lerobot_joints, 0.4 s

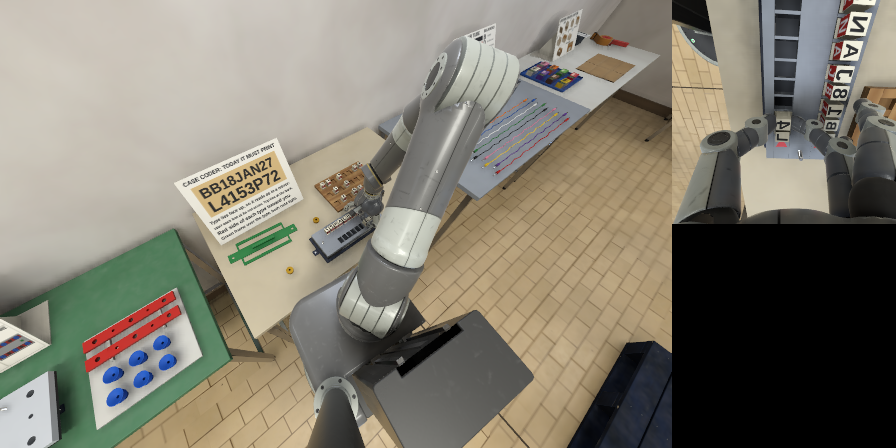R joints 60 36 24 129 -45 26 -17, 385 -247 70, 1 0 -100, 99 12 1, 15, tips 0 -21 175, 30 99 175, 0 17 178, -30 94 176. Torso joints 898. Base. Camera 0 122 872, 46 -26 -85, -50 -87 0
{"j1.pos": 59.7, "j2.pos": 35.6, "j3.pos": 24.5, "j4.pos": 128.6, "j5.pos": -44.9, "j6.pos": 25.9, "j7.pos": -16.6, "grip.pos": 10, "thumb_x.pos": 0.0, "thumb_y.pos": -21.1, "thumb_z.pos": 175.4, "index_x.pos": 30.3, "index_y.pos": 98.7, "index_z.pos": 175.0, "middle_x.pos": 0.0, "middle_y.pos": 17.2, "middle_z.pos": 177.7, "ring_x.pos": -30.3, "ring_y.pos": 94.0, "ring_z.pos": 175.9, "t1.pos": 897.8, "forward.pos": 0.0, "left.pos": 0.0, "turn_left.pos": 0.0}

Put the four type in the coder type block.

{"j1.pos": 60.1, "j2.pos": 35.3, "j3.pos": 24.8, "j4.pos": 128.7, "j5.pos": -44.7, "j6.pos": 26.2, "j7.pos": -17.0, "grip.pos": 15, "thumb_x.pos": 0.0, "thumb_y.pos": -25.7, "thumb_z.pos": 175.5, "index_x.pos": 30.3, "index_y.pos": 98.9, "index_z.pos": 175.0, "middle_x.pos": 0.0, "middle_y.pos": 21.4, "middle_z.pos": 178.1, "ring_x.pos": -30.3, "ring_y.pos": 94.1, "ring_z.pos": 175.8, "t1.pos": 897.8, "forward.pos": 0.0, "left.pos": 0.0, "turn_left.pos": 0.0}
